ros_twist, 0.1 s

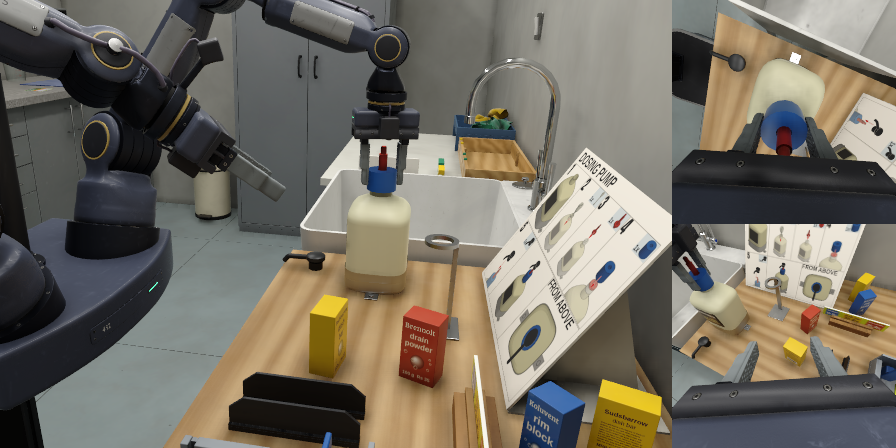R 421 -77 270, 69 39 -61, 48 -87 0, 66. L 539 242 201, 0 0 -100, 96 27 0, 51. Base. Camera 618 -718 454, -15 93 -34, 98 17 3

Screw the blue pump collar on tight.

right_twist: {linear: {x: 0.000, y: 0.000, z: 0.000}, angular: {x: 0.00, y: 0.00, z: 0.00}}
right_gripper: {position: 0.066}
left_twist: {linear: {x: 0.000, y: 0.000, z: 0.000}, angular: {x: 0.00, y: 0.00, z: -0.68}}
left_gripper: {position: 0.041}
cmd_vel: {linear: {x: 0.000, y: 0.000}, angular: {z: 0.00}}
